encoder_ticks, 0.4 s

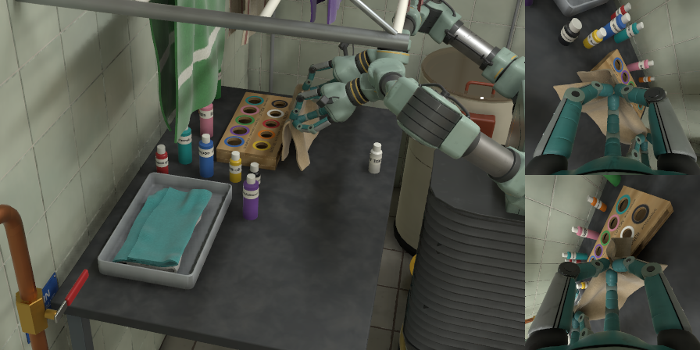R joints 114 24 -94 110 -153 102 56, 605 -65 140, 81 0 -59, -59 -1 -81, 5, tips 0 -13 144, 8 4 142, -9 4 142. L joints 130 25 -115 112 -138 80 72, 605 92 145, 81 0 -58, 58 0 81, 3, tips 0 12 144, 8 -3 142, -8 -3 143. Torso joints 54. Base. Camera 341 1556 1027, 19 -80 -57, -97 -25 3
3348,2324,978,3298,308,3208,2686,5,0,-13,144,8,4,142,-9,4,142,3529,2331,743,3323,474,2962,2872,3,0,12,144,8,-3,142,-8,-3,143,54,0,0,2048

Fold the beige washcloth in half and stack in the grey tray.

3367,2289,956,3285,315,3195,2723,19,0,11,128,-18,-10,120,18,-11,120,3536,2368,735,3344,466,2953,2863,22,0,-12,129,-20,11,119,20,12,119,54,0,0,2048
